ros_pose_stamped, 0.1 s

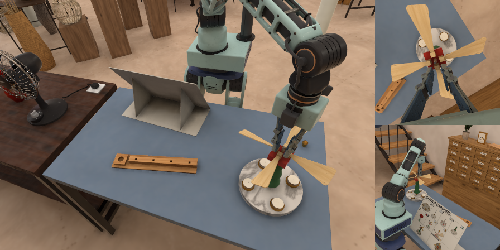R 547 348 260, 1 0 -100, 41 91 0, 22. Base. Camera 971 266 771, -62 -29 -73, -34 94 -9
pose: {position: {x: 0.5468, y: 0.3476, z: 0.2604}, orientation: {x: 0.207, y: 0.978, z: -0.002, w: 0.004}}
gripper: {position: 0.0220}
base: {forward: 0.0000, left: 0.0000, turn_left: 0.000}

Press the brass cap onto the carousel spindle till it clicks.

pose: {position: {x: 0.5359, y: 0.3595, z: 0.2778}, orientation: {x: 0.262, y: 0.965, z: -0.003, w: 0.002}}
